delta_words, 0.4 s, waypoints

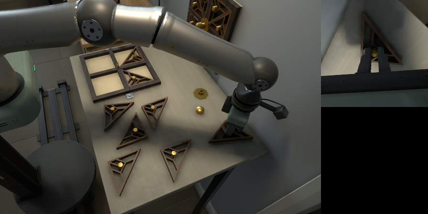R 231 555 358, 0 100 0, -45 0 -89, 12. Camera 1403, 3 79 62, 100 -4 0

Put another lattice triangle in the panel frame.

R left 3 up 19 away 2 cw 1 close 12
